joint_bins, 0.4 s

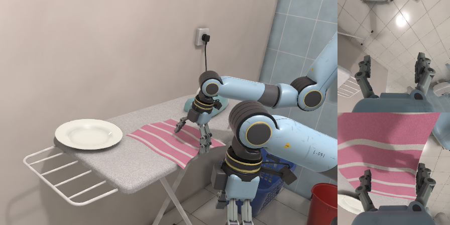R joints 17 0 79 -7 -89 -45, 496 -273 892, 12 -13 -98, -69 70 -18, 104. L joints 25 0 84 0 -108 0, 501 241 977, 0 0 -100, 0 100 0, 104. Torso joints 633. Camera 705 738 1426, -11 -91 -39, -99 7 12

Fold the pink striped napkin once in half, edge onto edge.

135 134 124 137 121 126 218 128 128 128 128 128 128 255 128
